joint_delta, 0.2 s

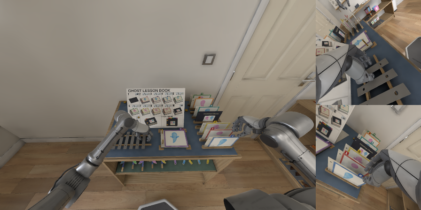R joints -27 52 26 141 46 -80 30, 373 -518 976, 0 1 -100, 98 -19 0, 18, tips 16 34 134, 25 67 136, 7 68 136, -11 69 131. L joints 31 15 -36 101 61 -87 -45, 531 -7 822, 0 0 -100, 18 98 0, 29, tips 15 -28 134, 26 -73 135, 7 -74 135, -11 -43 71. Torso joints 770. Base. Head -12 41. Camera 136 -20 1476, 73 -15 -66, -20 -98 0

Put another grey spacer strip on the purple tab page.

R500500500500500500500501t500500500i500500500m500500500r500500500 L500500500500499500500499t500499500i500501500m500501500r500500500 B500500500
